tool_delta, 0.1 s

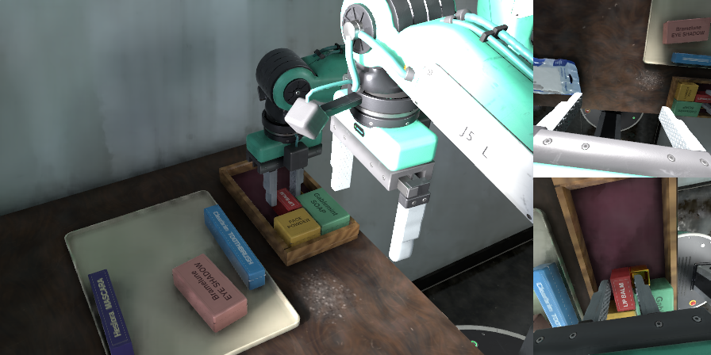R 29 571 714, 0 100 0, 87 0 49, 34. L 109 380 445, 0 100 0, -39 0 92, 110. Camera 620, 0 60 80, 100 0 0

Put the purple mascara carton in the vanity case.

R499496480500500500500 L500500500500500500500
